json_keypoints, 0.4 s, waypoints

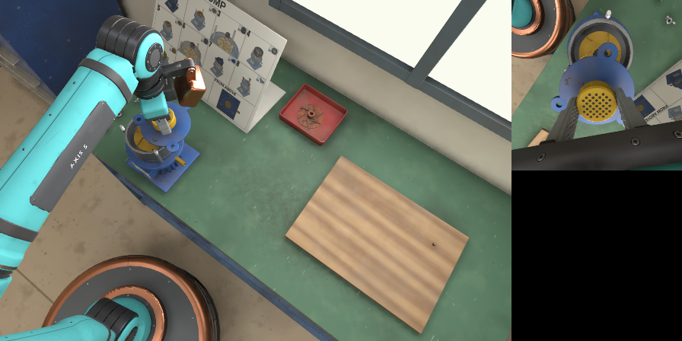R 552 -78 241, 0 -1 -100, 84 54 -1, 51. Camera 226 -367 922, 36 8 -93, 27 -96 2
{"arm": {"points": [552.2, -77.0, 360.9, 522.0, -97.2, 241.1, 582.0, -58.8, 240.7]}}

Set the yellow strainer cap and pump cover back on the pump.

{"arm": {"points": [540.3, -27.2, 346.7, 516.2, -45.7, 226.7, 565.8, -9.4, 226.8]}}
